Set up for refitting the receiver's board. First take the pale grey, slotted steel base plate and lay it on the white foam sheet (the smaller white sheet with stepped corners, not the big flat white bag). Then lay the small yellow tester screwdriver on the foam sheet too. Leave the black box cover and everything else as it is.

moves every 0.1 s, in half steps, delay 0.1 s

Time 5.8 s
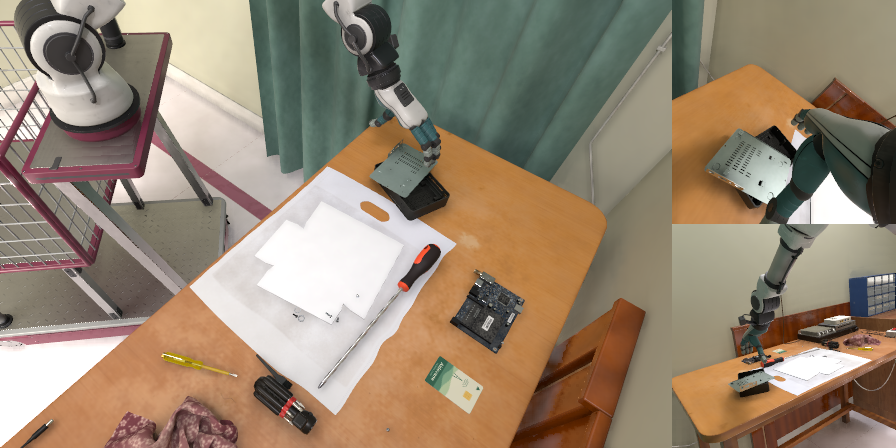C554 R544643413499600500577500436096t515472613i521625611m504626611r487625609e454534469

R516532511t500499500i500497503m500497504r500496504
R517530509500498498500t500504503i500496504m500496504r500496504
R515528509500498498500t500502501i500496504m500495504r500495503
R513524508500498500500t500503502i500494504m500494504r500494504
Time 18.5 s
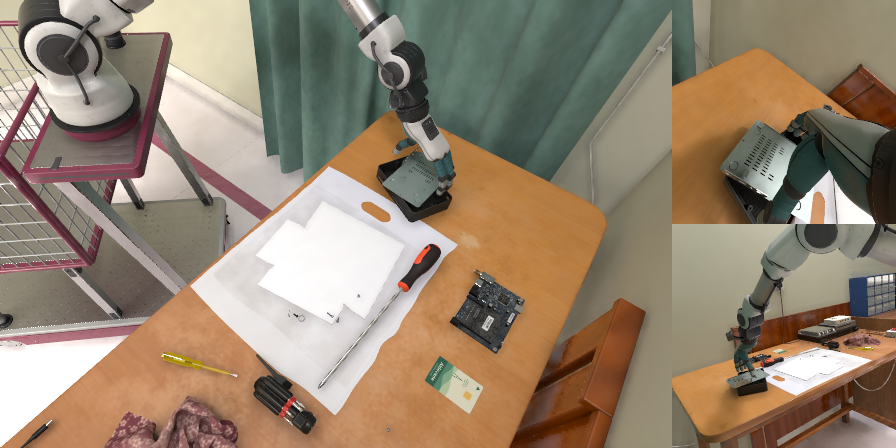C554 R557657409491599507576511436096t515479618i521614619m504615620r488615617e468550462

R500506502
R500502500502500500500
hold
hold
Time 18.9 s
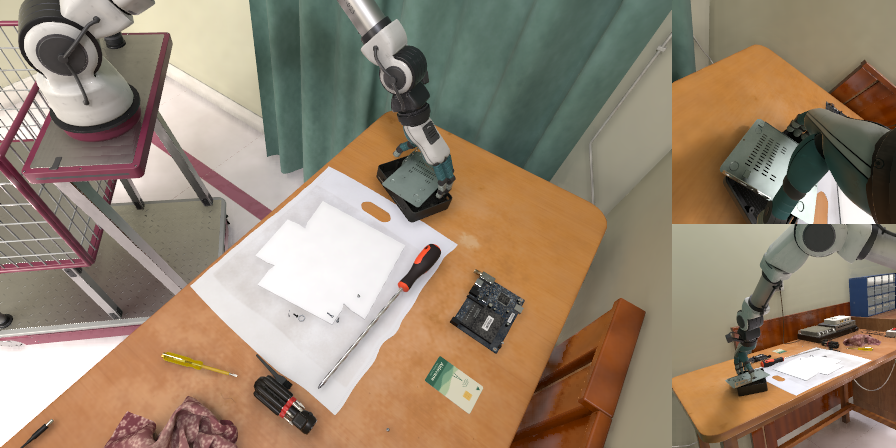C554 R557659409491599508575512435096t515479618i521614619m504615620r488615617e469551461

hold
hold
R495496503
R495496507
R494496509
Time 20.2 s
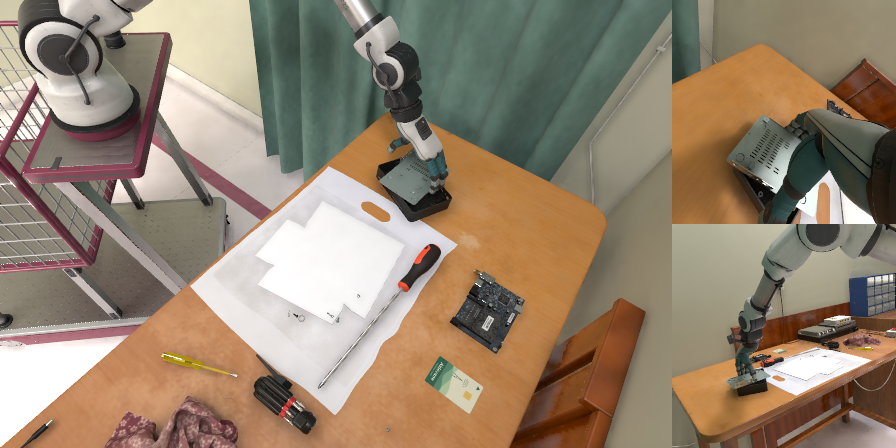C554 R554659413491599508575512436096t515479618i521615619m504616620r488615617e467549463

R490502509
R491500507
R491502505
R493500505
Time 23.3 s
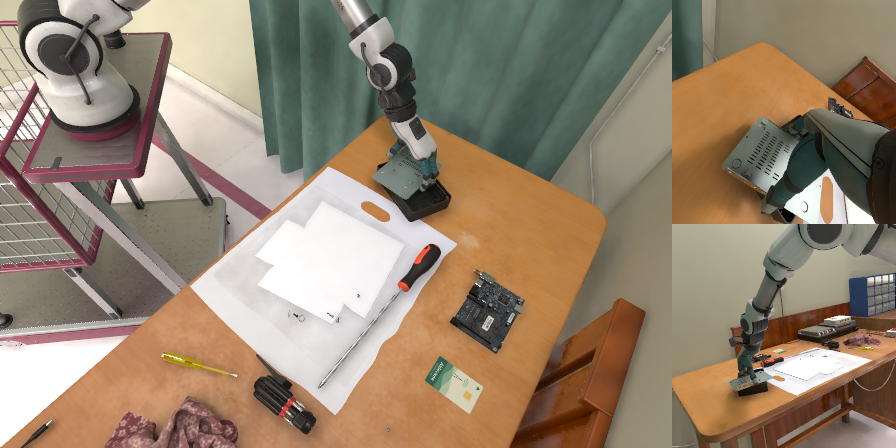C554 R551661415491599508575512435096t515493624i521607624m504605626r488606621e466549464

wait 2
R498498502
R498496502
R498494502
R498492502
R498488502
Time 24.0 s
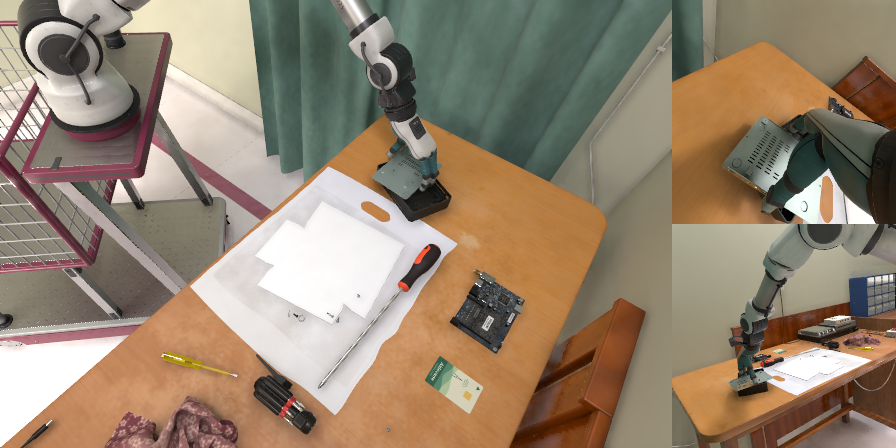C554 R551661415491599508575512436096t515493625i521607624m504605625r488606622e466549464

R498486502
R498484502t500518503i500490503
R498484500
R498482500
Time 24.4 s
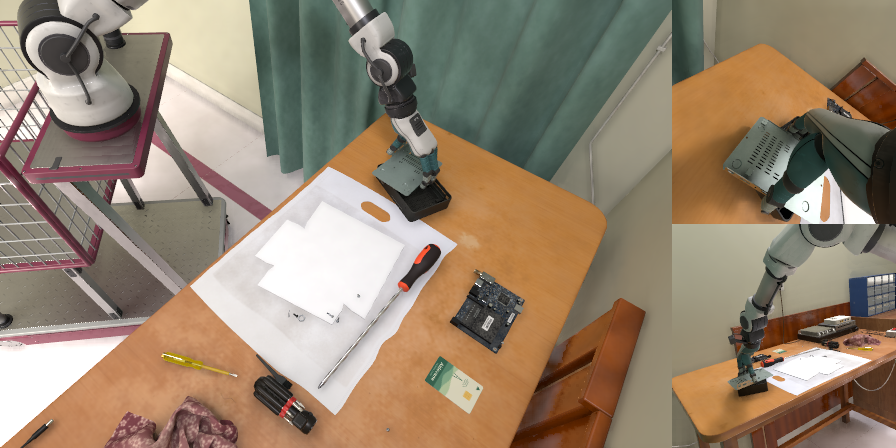C554 R551659415491599508575512436096t515493625i521607624m504605625r488606622e466548465

R498480500
R500478502
R500480500
R498482500
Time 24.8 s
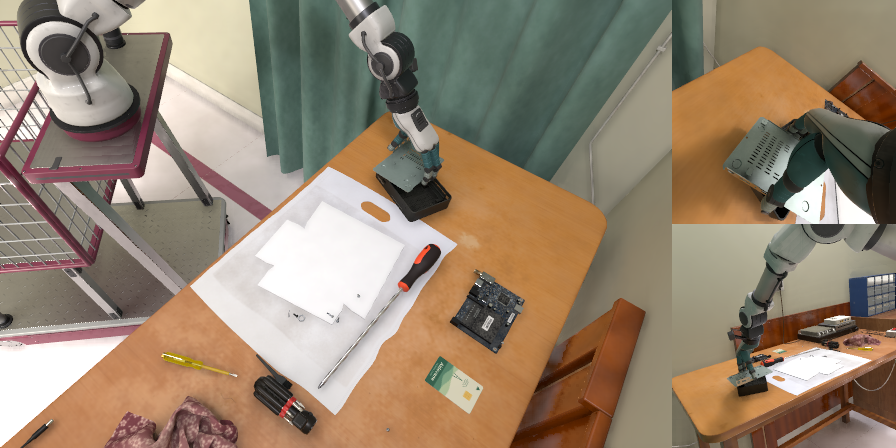C554 R551655415491599508575512435096t515493625i521607623m504606625r488606622e464546465

R498486502
hold
hold
hold
R496494497t499518503i500491503r500497501
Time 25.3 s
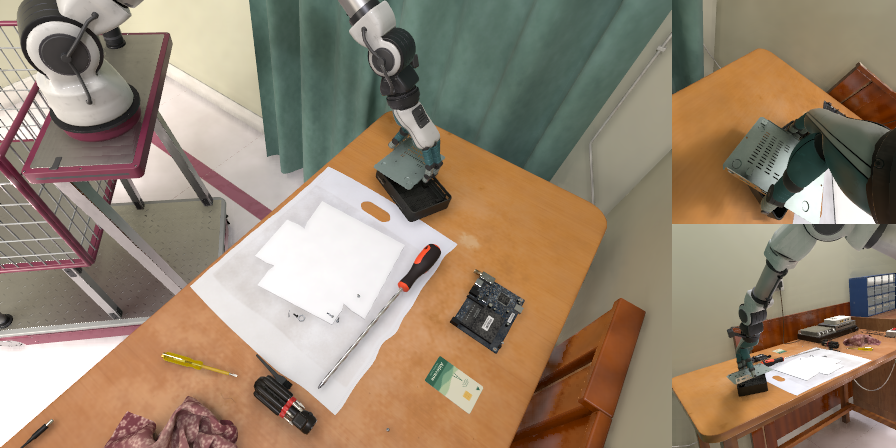C554 R551654415491599508575512435096t515493625i521607623m504606625r488606622e464545465

R493494493
R488492486
R485492481498498500500
R480492476
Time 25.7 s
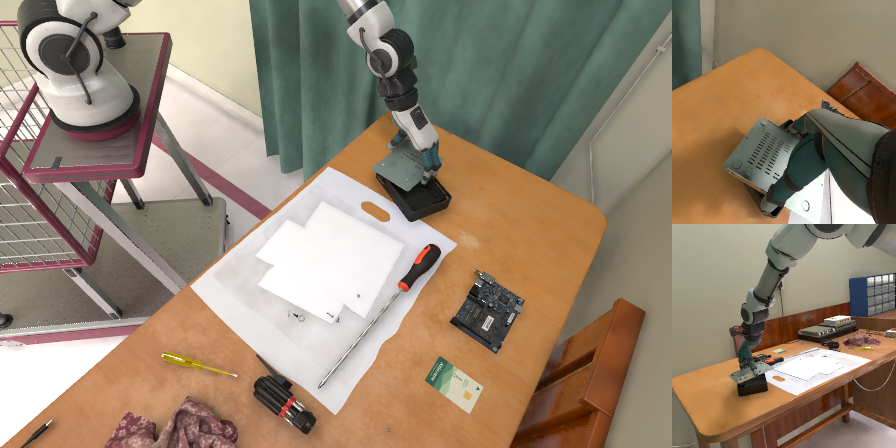C554 R550653413491599508576512436096t515494625i521608623m504606625r488607622e463544464

R477490470500496500500
R474490465
R470490460500496500500
R467492458500496500500
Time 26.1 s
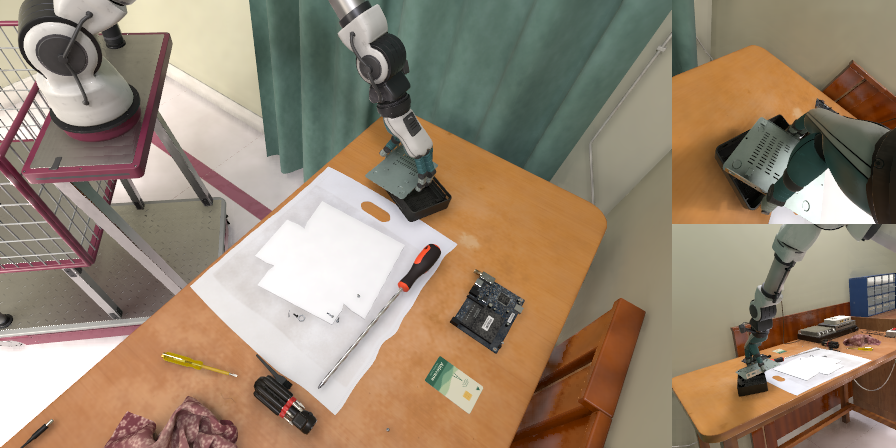C554 R545652406490599507577512438096t515494625i521608623m504606625r488607622e462539458

R466492452500496500500
R464494449500496500500
R462494449500496500500
R460496449500496500500t500519503i499491503r500496501
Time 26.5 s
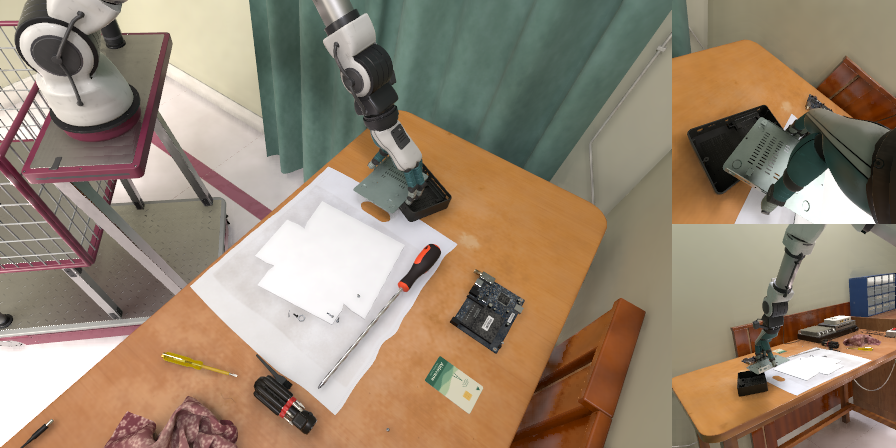C554 R538652396490599507579512440096t515494625i521608623m504606625r488607622e461532446

R460498449500494500500
R458498446500494500500
R459498444500496500500t499518503i500492503
R460500447500496500500
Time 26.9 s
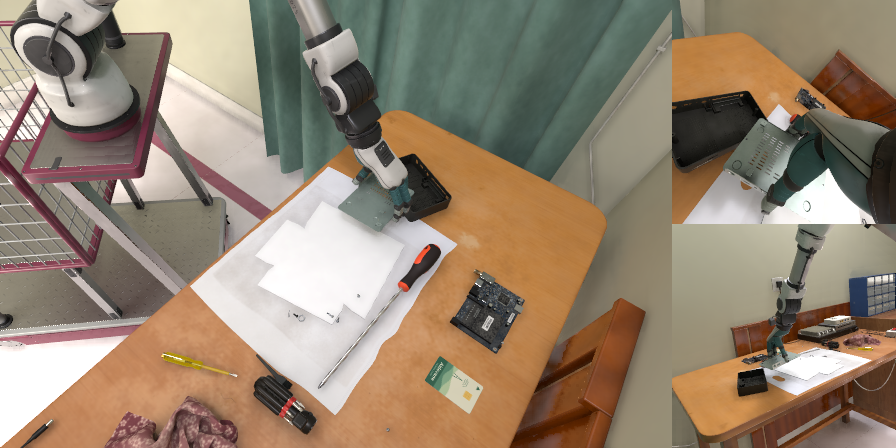C554 R529652384490599507581512443096t515494625i520608623m504606625r487606622e457526430

R462500449500494500500
R462502449
R463504453502496500500
R467506458502496500500
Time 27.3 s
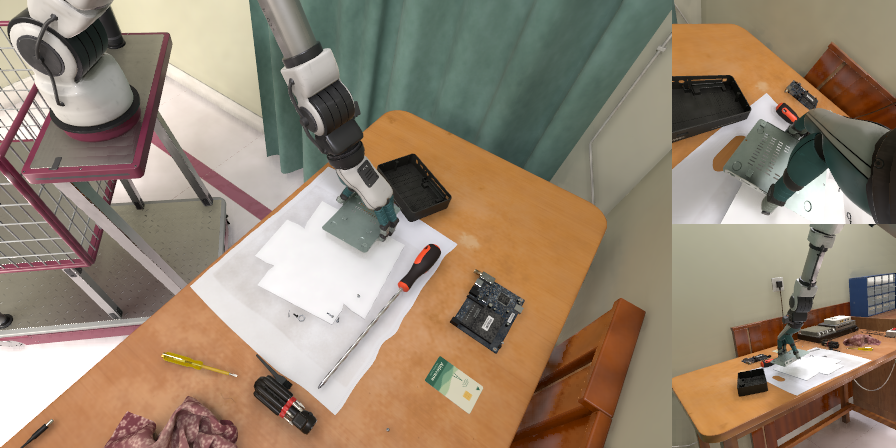C554 R522653373490599506583512446096t514493625i521607624m504606625r487606622e453523414

R470510460500496500500
R477514468
R480516472500498498500
R484514477500496498500
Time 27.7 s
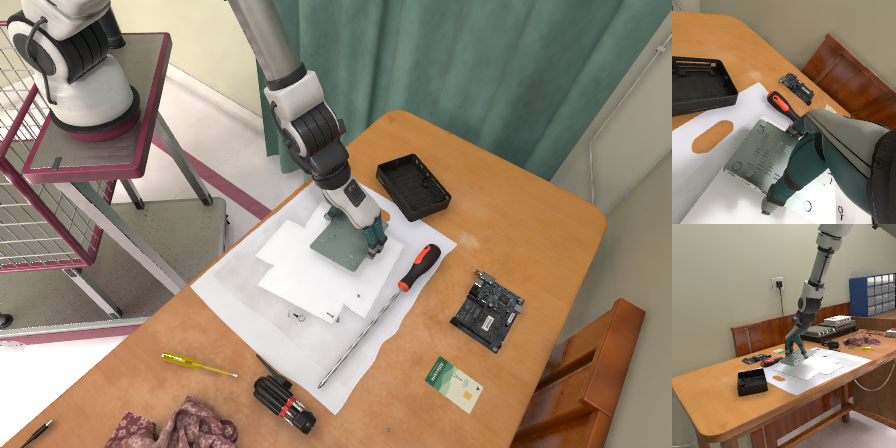C554 R516656365489599506584512448096t514493625i521607624m504606625r487606622e449523401

R487512484
R491508490
R493504495
R496500499
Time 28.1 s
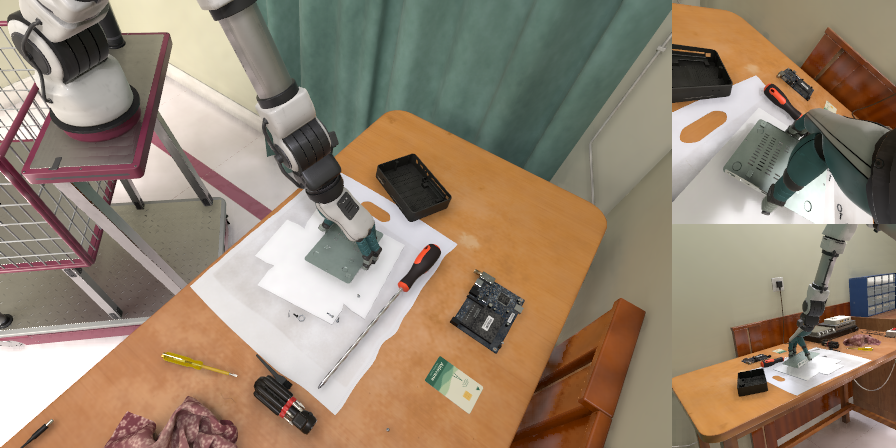C554 R514660361490599506585512449096t514493625i521607624m504606625r487606622e447525393

Rt501519503r501495501
R498496500
hold
hold
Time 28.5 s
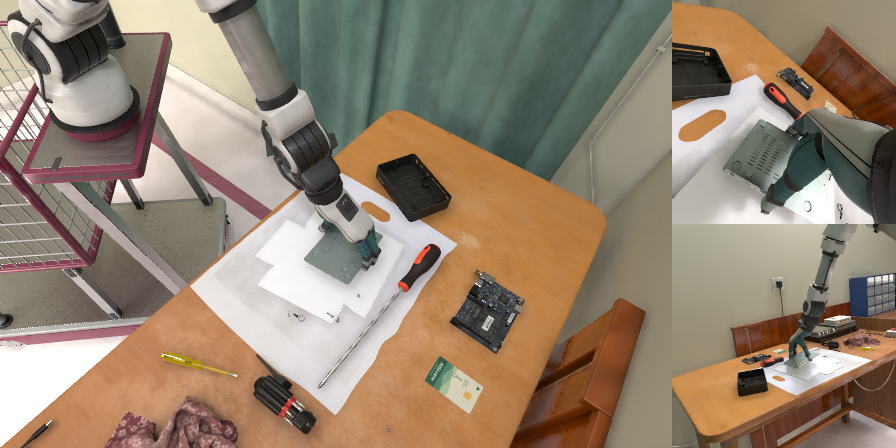C554 R514660361490599506585512449096t516494625i521607624m504606625r488606622e447525392

R498500502498500500500t499518502m501495500r500496501
R498504502496500497500
R498506502497500495500
R496508501497500495500
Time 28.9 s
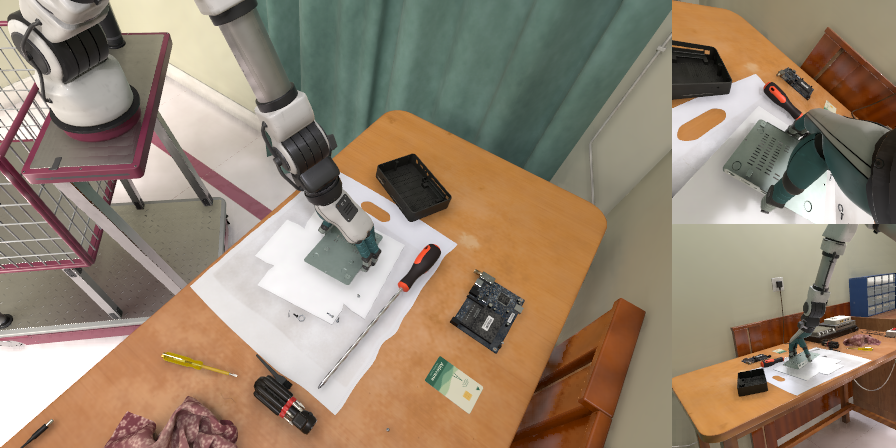C554 R514661361491599505585510449096t516494625i521607624m504606625r488606622e447525392

R498508502497500493500e495510471
R498506502497500493500
R498506502497500495500
R497506504497498495500
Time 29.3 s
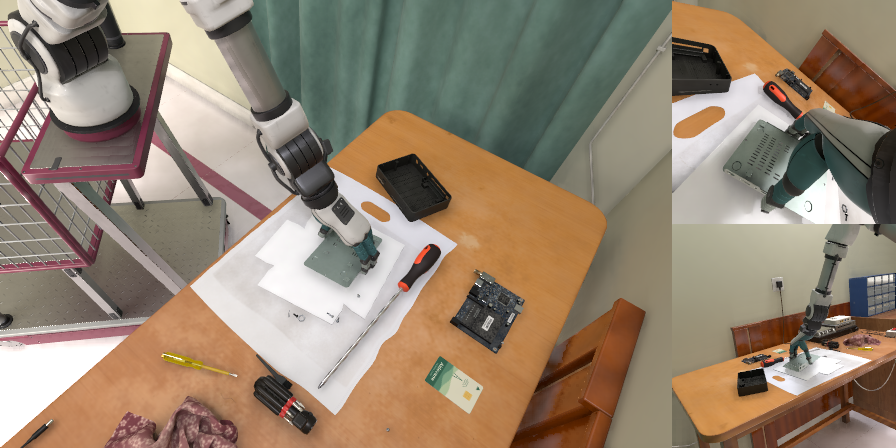C554 R514663361495600503586506449096t516494625i521607624m504606625r488606622e446527387

R498506502
R498506500t498518503
R497504504500500498500
R498502502
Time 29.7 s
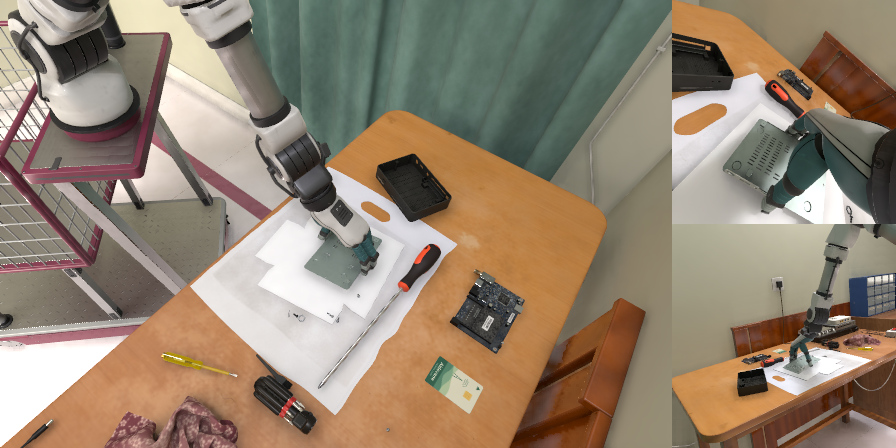C554 R514666361496600502586504450096t515493625i521607624m504606625r488606622e446529384

R498502502
R500502502
R498502500
R498496502t501513501i500490502m500492501r500499500
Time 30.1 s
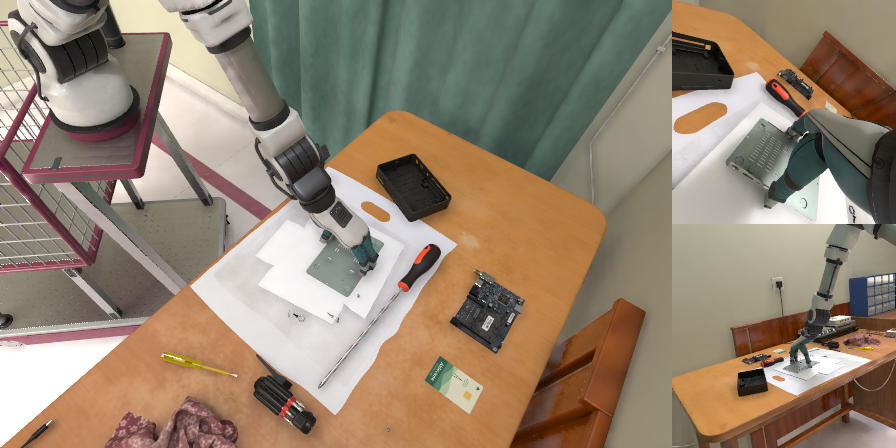C554 R514667361497600502586503450087t514502626i521601626m505606624r488603623e446530383

hold
Ri500497501m500488502
Ri500504499
Rt500509501
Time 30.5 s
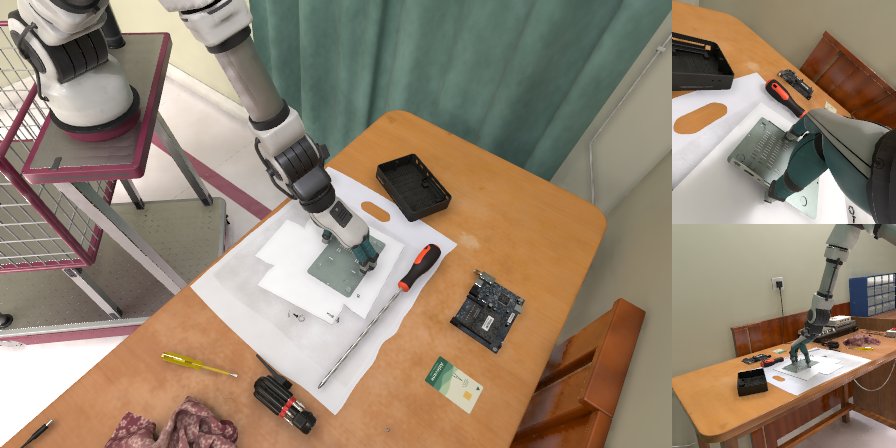C554 R514666361497600502586503450081t515504626i520593628m504607625r488602622e446529383

Rt499509501
Rt500508501i501500500m500491501
Rt500504501i500502500m500492501
R498496500t500494499i500507498m500495501r500501499
R498492500t500488497i500510497m500497500r500502499
R498488502t500485496i501512496m499500500r500505499
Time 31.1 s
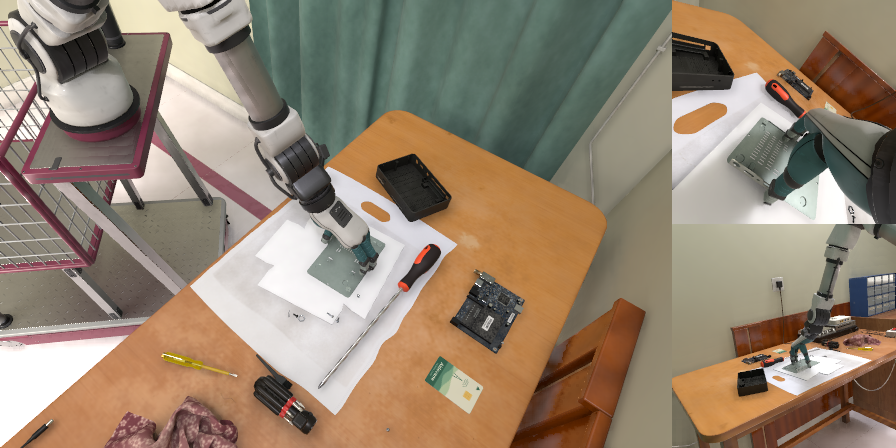C554 R514666361497600502586503450086t515500626i520597627m504606625r488603622e446529383

R497482504t500487497i501507498m500502500
R498478502t500494498r500502500
R498472500t500497499i500502499m500503499r500502499
R496468499m500502499
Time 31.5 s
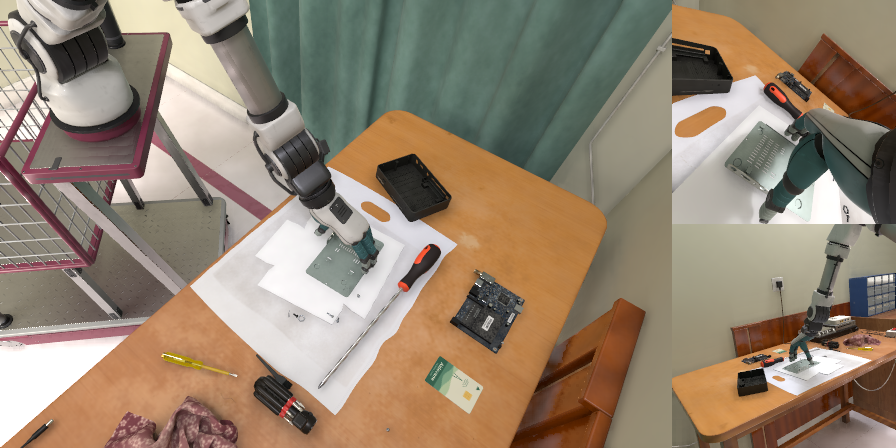C554 R514663361497600502586503450096t515486622i521606624m504607625r488607621e445527384

R492460497
R487454492
R482452487
R478454484
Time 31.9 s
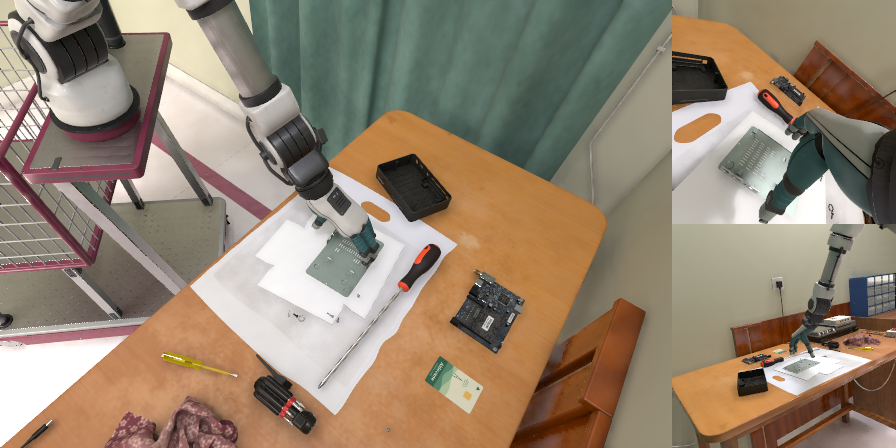C554 R512655359497600502586503449096t515486622i521608623m504608624r488609620e441522387

R478458484
R480464486
R484470489
R489476492
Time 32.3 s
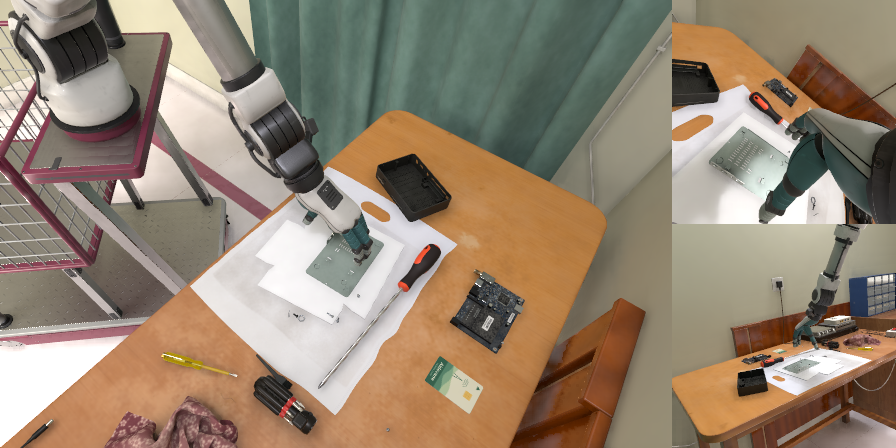C554 R508647356497600502586503450096t515486622i521608623m504608624r488609620e435517389

R492488497
hold
R498496502
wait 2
Ri499500500m500495501r500499500
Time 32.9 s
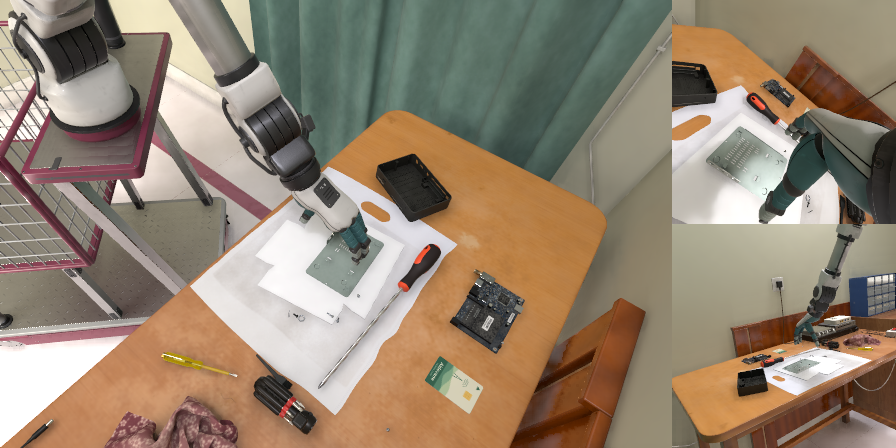C554 R507646355497600502586504450096t515486622i521608623m504608624r488609620e432515389

Rt500501500i497499500m500472497r500482502
Ri495499501m501446479r500449490
Rt500502501i495498501m502447459r502435461
Rm502466459r502454451
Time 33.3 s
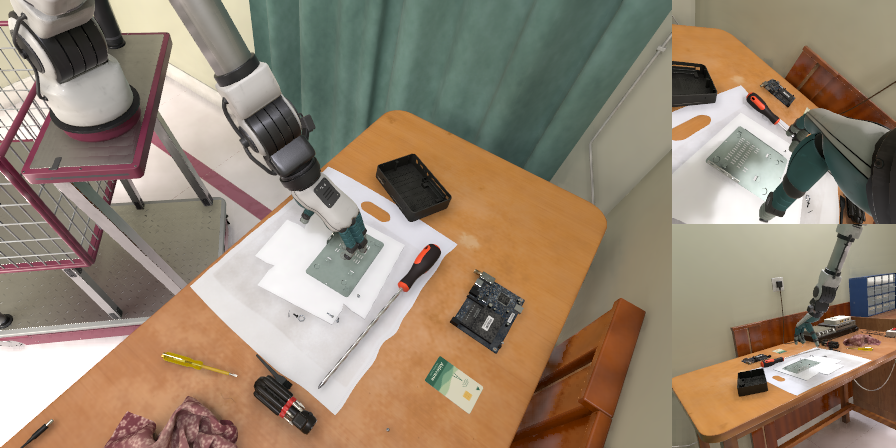C554 R507646355497600502586503449084t515487622i517607623m505565613r487571618e432515389

Rm501488475r502482461
hold
Rm500499494r501499493
Rr500501495
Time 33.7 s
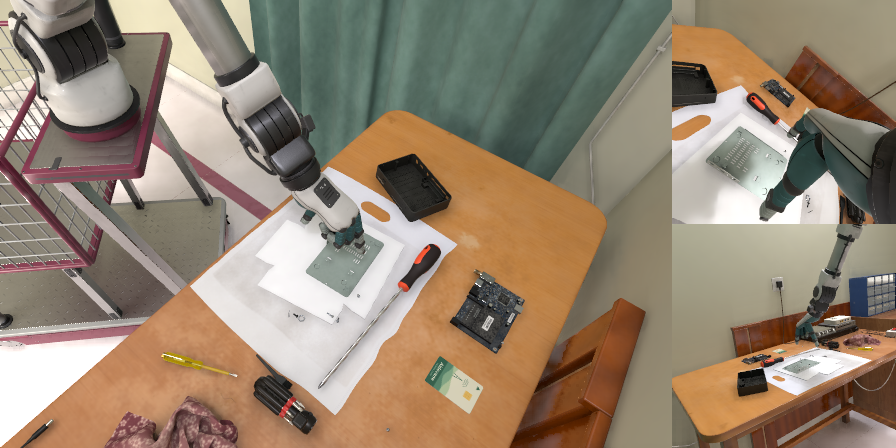C554 R507646355497600502586503449072t515488623i515605624m506544579r490539571e432515389

R496496499500502500500
R492496497500504500500t500501500i500499500
R485494491498508500500t500505502i500495502m500500498r500500498
R480494486498510500500t500503501i500497501m500500499r500500499
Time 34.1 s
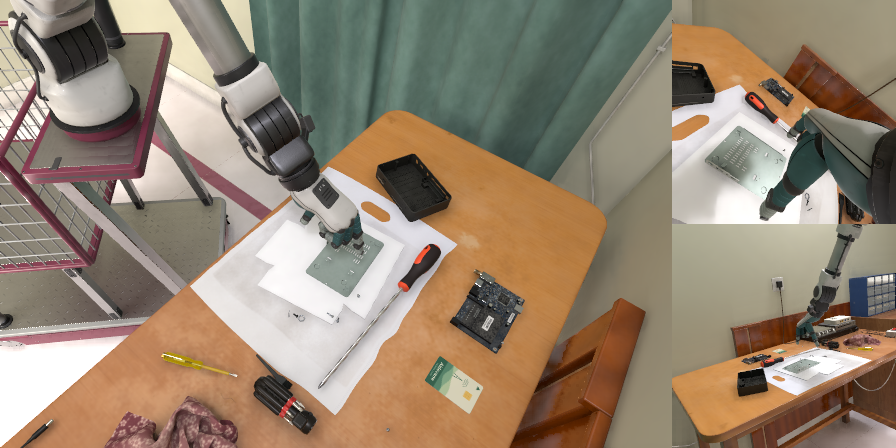C554 R506645354497600502585504448070t515489623i515604624m506544575r490540566e432515390

R474494483500512500500
R471496477500516500500t500504500i500497500r500500501
R466496472500520500500t500505501i500494501r501500500
R464494472498520500500t500502500i500496500r500500501
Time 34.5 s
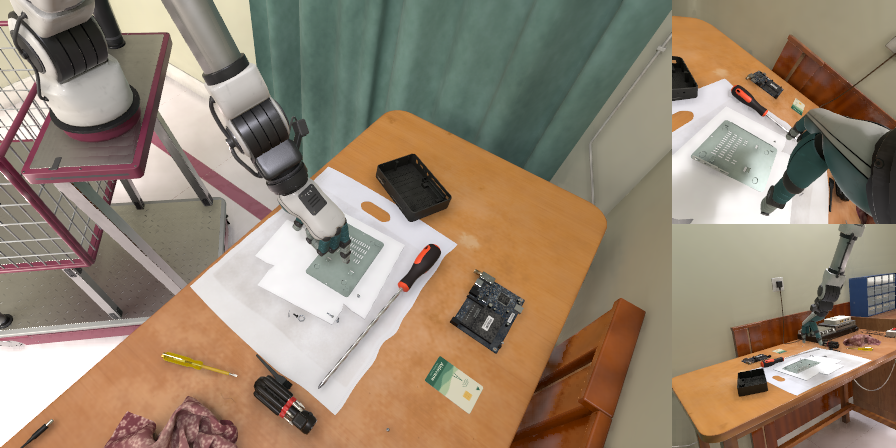C554 R501645350497600502579503439063t515494625i515600625m506544574r490540566e432514391

R459492469498522500500t500502500i500497500
R455492464498526500500t500507501i500493501m500500499r500500499
R450494461498528500500t500504500i500496500m500500501r500499500
R448494461500528500500t500503500i500496500r500499500
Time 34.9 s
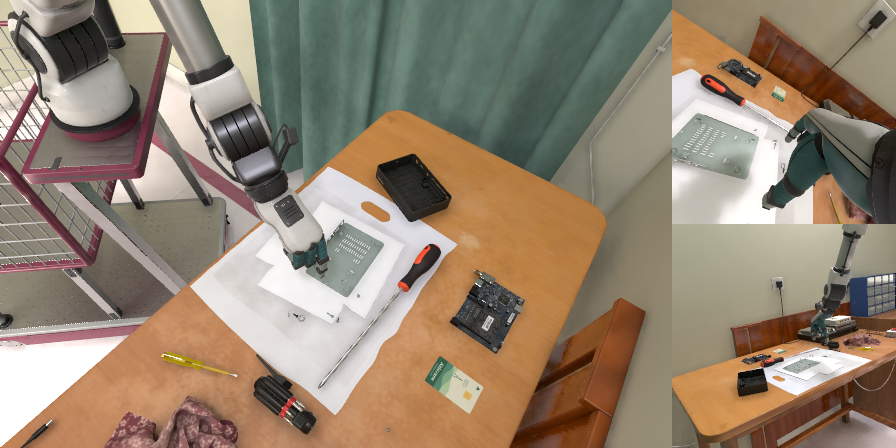C554 R493644342498600501567502426054t515499625i515593626m506544574r490540566e431513394

R444494458500530500500t500501499i500498499m500500501r500500501
R446494458498532500500t500503499i500497496
R445494456498532500500i500496494
R443494454498532502500t500504497i500496492
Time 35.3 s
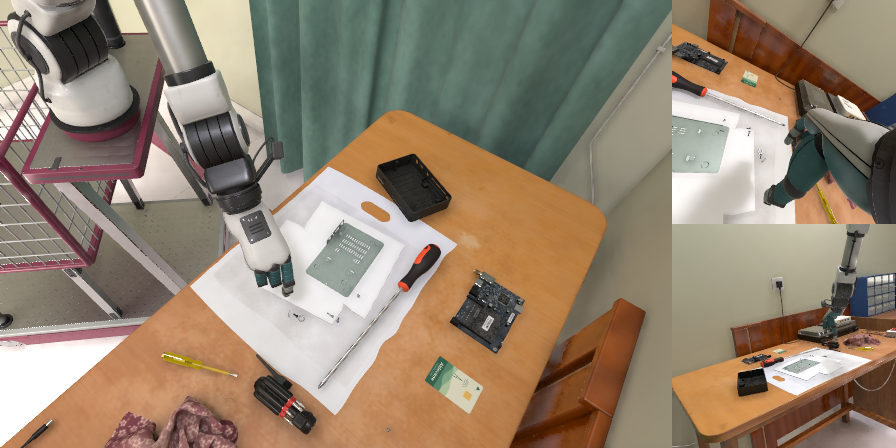C554 R481644333499600502549502413049t515502624i515588623m506544575r490540566e431512396

R441496453498532502500t500506493i500496493
R445498456498532500500t500507490i500496492
R443500454498532500500t500503494i500495493
R445500454498532500500t500505491i500496493
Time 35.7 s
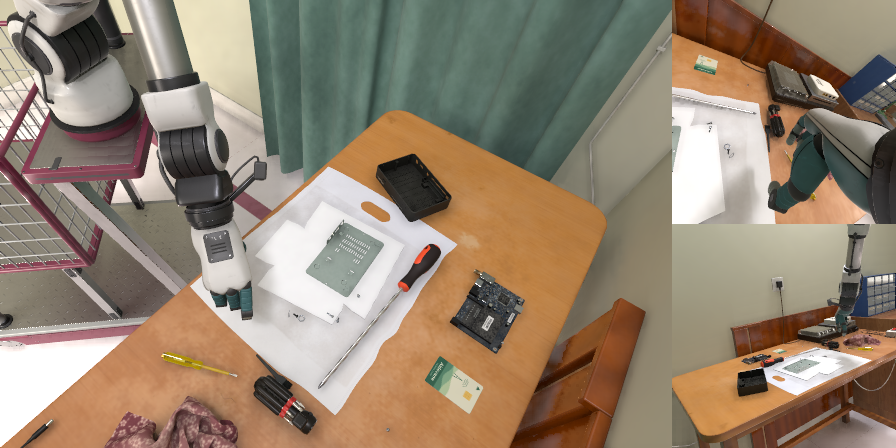C554 R469644323500600501527501404038t516510616i516582613m506544575r490540567e435513398

R446504458500530502500t500505492i500496495
R448510461500530502500t500505493i500496498
R453516464498528500500t501504496i501496499
R455520466498526500500t501505498i501495500
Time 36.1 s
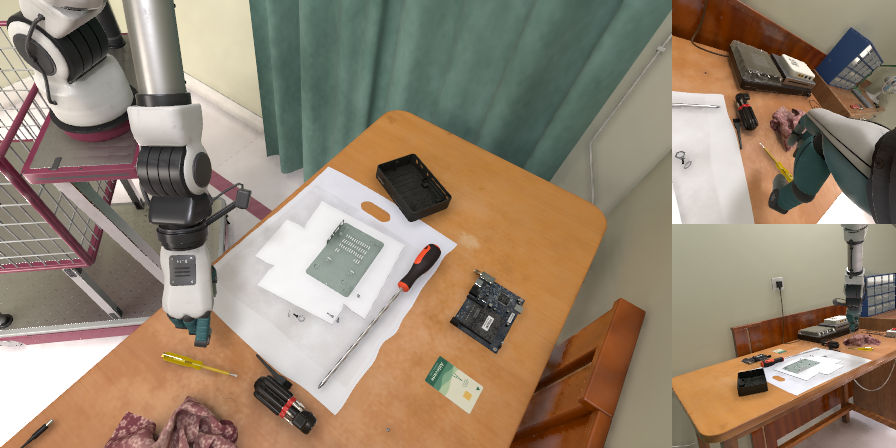C554 R458646314499600501505501400030t516515608i516576608m506544575r490540567e442518399

R460526471498526500500t501505499i501495500
R469528478498524500500t500505500
R472528483498520500500t499500500i500499500
R476526484500518500500t500502500i500497499m500500498r500500498
